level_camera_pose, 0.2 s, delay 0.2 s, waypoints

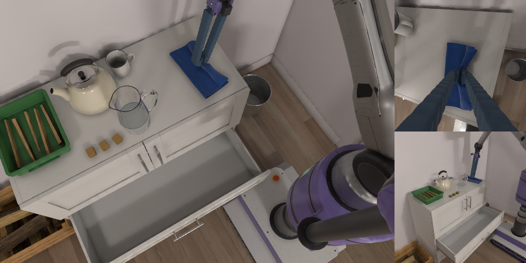R 20 1116 771, -22 96 -15, 80 26 54, 6. Camera 2021, 1 93 37, 100 -1 0
R505779443478596485580526554006

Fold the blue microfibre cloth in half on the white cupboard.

R505778443496600497583505556004
